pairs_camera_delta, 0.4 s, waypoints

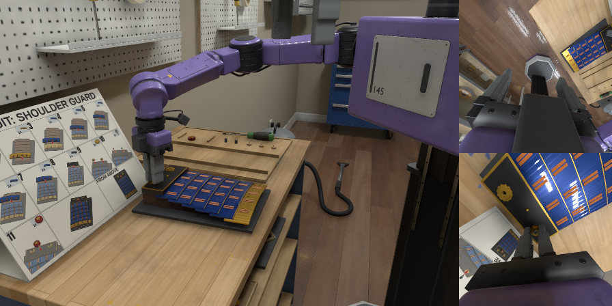R -185 58 912, -1 93 36, 74 25 -62, 16. L 95 -162 497, -1 93 36, -36 -34 87, 94. Base. Camera 462, 1 -93 -36

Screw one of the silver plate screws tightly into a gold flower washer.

R: position x=+0 y=-1 z=+0 rotation rx=+0.2 ry=-28.4 rz=-10.8 | L: position x=+0 y=+0 z=+0 | base forward=+0 left=+0 turn_left=+0.0
